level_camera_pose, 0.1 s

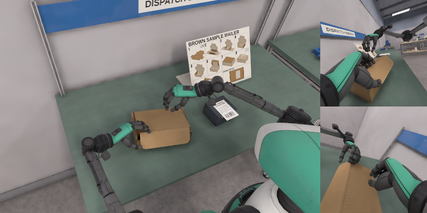R 94 778 693, -42 90 -11, -90 -41 13, 12, tips 15 32 125, 21 57 126, 4 60 126, -12 61 122, -28 63 109. L -12 839 571, 77 62 11, -41 62 -67, 55, tips 15 -12 124, 21 -82 125, 4 -82 125, -13 -82 121, -28 -84 109. Base. Camera 1834, 5 74 67, 100 -7 0
R524695423458590489410459513012t500500500i500500500m500500500r500500500l500500500 L497710393577562511459562433055t500500500i500500500m500500500r500500500l500500500 B500500500

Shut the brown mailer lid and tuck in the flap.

R520698427461591487408462510001t500505500i500493500m500494500r500494500l500495500 L497710393577562511459562433056m500499500r500501501
